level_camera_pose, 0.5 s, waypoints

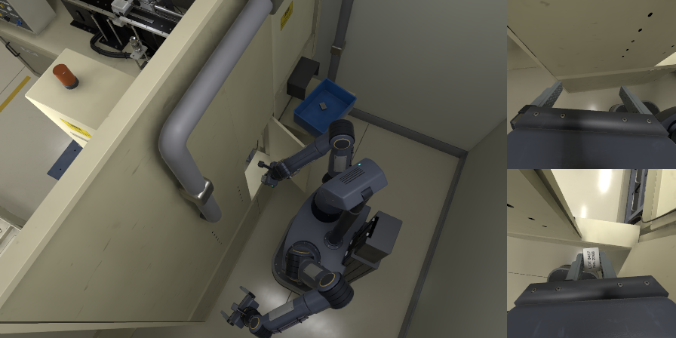R -52 1640 644, -40 90 16, 27 -5 96, 29. L -188 1551 75, -54 72 43, 63 1 78, 110. Camera 1919, -6 92 39, 100 7 0
R487910411460590516527495596029 L453888269446572543563501578110

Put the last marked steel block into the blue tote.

R494863426460589522545498589000
